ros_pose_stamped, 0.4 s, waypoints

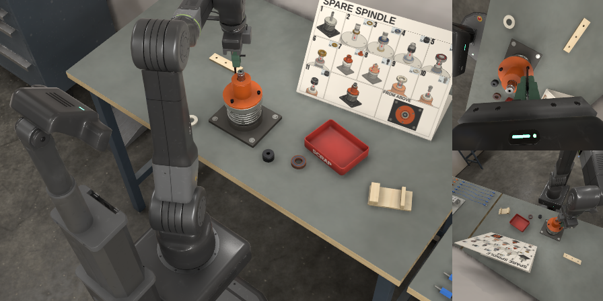R 489 163 202, -1 0 -100, 85 52 0, 4. Base. Camera -405 -671 1349, 43 45 -78, 64 -77 -9
pose: {position: {x: 0.4892, y: 0.1627, z: 0.2022}, orientation: {x: -0.490, y: -0.872, z: 0.000, w: 0.004}}
gripper: {position: 0.0044}
base: {forward: 0.0000, left: 0.0000, turn_left: 0.000}

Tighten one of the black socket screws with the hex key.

pose: {position: {x: 0.4922, y: 0.1673, z: 0.2023}, orientation: {x: -0.034, y: -0.999, z: 0.002, w: 0.003}}
gripper: {position: 0.0003}
base: {forward: 0.0001, left: -0.0001, turn_left: -0.001}
